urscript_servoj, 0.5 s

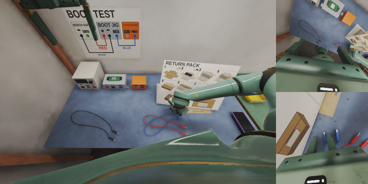R joints 74 60 -116 123 -161 88 -54, 314 -321 24, 7 -25 -97, -96 -29 0, 30. L joints 136 23 -108 87 164 -113 96, 455 106 467, 1 0 -100, 0 -100 0, 110. Torso joints 376. Base. Head -13 55. Camera 123 -16 602, 56 -13 -82, -22 -97 0
servoj([1.2903, 1.0470, -2.0269, 2.1451, -2.8112, 1.5418, -0.9451]) # right
rq_move(186) # right
servoj([2.3757, 0.4053, -1.8813, 1.5155, 2.8577, -1.9719, 1.6719]) # left
rq_move(0) # left
set_torso([0.376])
set_base([0.000, 0.000, 0.0000])
set_head([-0.2258, 0.9609])

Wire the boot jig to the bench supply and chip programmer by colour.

servoj([1.2830, 1.0433, -2.0259, 2.1358, -2.8133, 1.5331, -0.9420]) # right
set_base([0.000, 0.000, -0.0002])
